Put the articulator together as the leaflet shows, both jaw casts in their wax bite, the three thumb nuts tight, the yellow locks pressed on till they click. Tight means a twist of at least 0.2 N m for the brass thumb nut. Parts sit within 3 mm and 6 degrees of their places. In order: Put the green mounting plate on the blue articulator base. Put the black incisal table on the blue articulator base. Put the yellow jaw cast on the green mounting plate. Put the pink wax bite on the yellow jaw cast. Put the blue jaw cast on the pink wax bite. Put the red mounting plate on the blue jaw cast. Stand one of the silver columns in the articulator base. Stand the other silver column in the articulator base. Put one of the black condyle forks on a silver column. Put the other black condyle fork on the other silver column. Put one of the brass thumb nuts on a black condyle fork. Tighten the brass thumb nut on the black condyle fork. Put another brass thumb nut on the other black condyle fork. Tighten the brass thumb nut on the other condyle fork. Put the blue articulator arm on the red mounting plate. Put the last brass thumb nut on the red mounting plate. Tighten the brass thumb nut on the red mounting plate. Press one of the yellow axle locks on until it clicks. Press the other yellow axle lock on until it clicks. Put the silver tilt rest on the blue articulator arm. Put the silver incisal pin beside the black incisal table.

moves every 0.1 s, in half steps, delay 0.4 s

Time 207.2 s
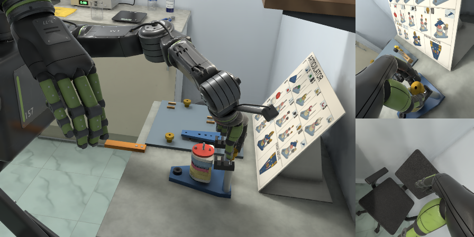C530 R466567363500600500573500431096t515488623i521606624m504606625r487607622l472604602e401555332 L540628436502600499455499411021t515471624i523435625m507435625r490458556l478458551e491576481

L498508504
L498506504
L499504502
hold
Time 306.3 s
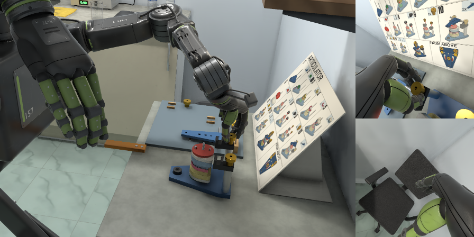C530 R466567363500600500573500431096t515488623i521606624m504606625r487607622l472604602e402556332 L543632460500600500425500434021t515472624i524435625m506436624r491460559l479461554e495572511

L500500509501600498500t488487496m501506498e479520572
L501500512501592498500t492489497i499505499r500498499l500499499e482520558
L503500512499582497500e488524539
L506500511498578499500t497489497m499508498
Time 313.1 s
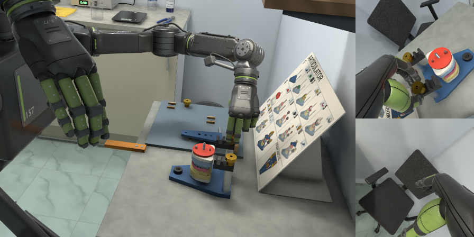C530 R466567363500600500573500431096t515488623i521606624m504606625r487607622l472604602e402556332 L544632460500600500523500597021t514470624i524434625m506436625r490457556l478458551e494593532

L495498502503502499500t500502500i500496500m500496500
L497500501503490499500i500497500
L499500502500474500500i501500500
L498498504500456500500t501499499i500501500
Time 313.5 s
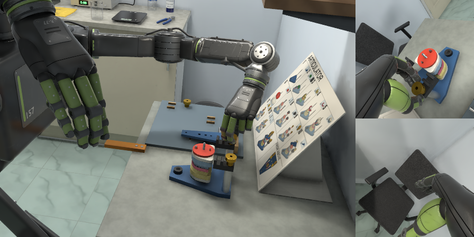C530 R466567363500600500573500431096t515488623i521606624m504606625r487607622l472604602e402556332 L543632460500600498555501584023t513473624i524434625m506436625r490457556l478458551e497592518

L500498504500430500500t501498499i500501500e484502581
L500498504500410500500t501498499
L498498504500406500500t501499500
L497496501498410499500t501501500m500498500r500502502l500501502
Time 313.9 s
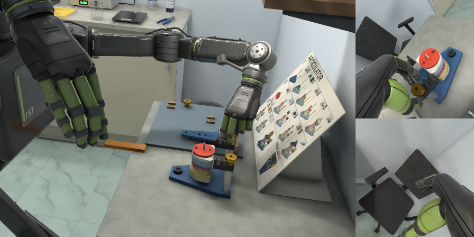C530 R466567363500600500573500431096t515488623i521606624m504606625r487607622l472604602e402556332 L543632460500600499543500590028t513475624i524432625m506433625r490457556l478458551e497593521

L497498501498412499500t501502501i500499500r500502504l501502502e482474542
L499498502497416501500r500501504l501502503
L500498500497418501500r500500503
L497500501500418500500r500500502l500500502
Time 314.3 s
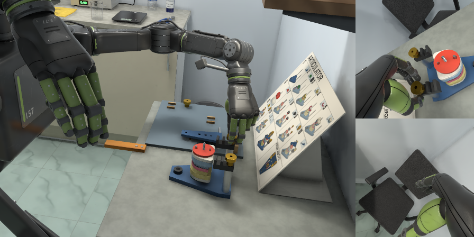C530 R466566363500600500573500431096t515488623i521606624m504606625r487607622l472604602e402556332 L543632460500600501480499598026t514473623i524432625m506432625r490457556l478458551e492592538

L497496501500416500500m501500500r500500502l500500502
L497496501500408500500r500500502
L498498499500402500500r500500502l500500502
L498500499500402500500
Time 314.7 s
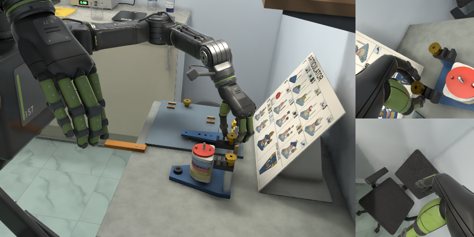C530 R466567363500600500573500431096t515488623i521606624m504606625r487607622l472604602e402555332 L543632460500600500426500567029t515475624i524431625m506431625r490459561l479460555e490587544

L498498499500402500500t501500500e522486415
L497498501502400501500
L497498501501400503500e514490405
L497500501501400503500e505472405
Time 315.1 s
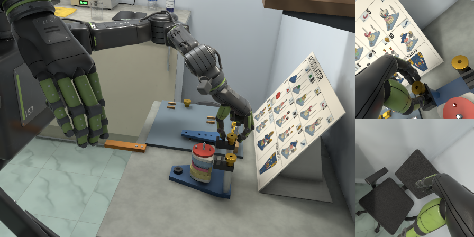C530 R466567363500600500573500431096t515488623i521606624m504606625r487607622l472604602e402555332 L543632460500600499400500503029t514475624i524431625m507431625r490459563l478460557e493584537

L497498501501406503500e496456405
L496494500500426500500r500501501l501500501e492464423
L495494502500448500500t500496500i500503501m500505500r500501503l501501502
L496496505500470500500
